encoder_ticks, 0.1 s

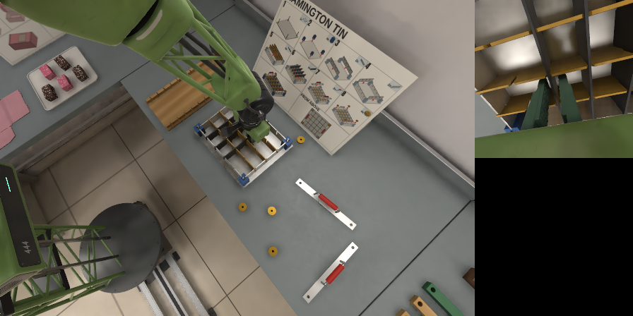R joints 8 53 102 0 25 -14, 870 -118 880, 0 0 -100, -10 99 0, 17. Torso joints 755. Base. Camera 707 -361 1556, 12 30 -95, 83 -56 -7
2142,2648,3205,2046,2336,1889,17,755,0,0,2048

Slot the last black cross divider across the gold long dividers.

2142,2647,3205,2046,2337,1888,17,755,0,0,2048
